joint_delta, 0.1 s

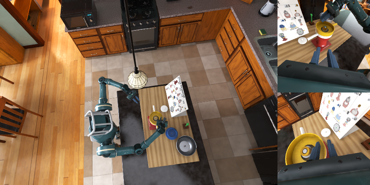R joints 73 4 -39 53 -108 76 -38, 653 36 1177, 25 70 -67, 94 -33 1, 24. L joints 59 92 -42 127 -65 48 -17, 419 248 1246, 54 -63 -56, -76 -65 0, 24. Torso joints 509. Base. Camera 446 -385 2900, 0 41 -91, 99 -15 -7

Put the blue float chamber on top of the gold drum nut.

R507533515531471504563500 L503496503499498506505500 T498 B500500500
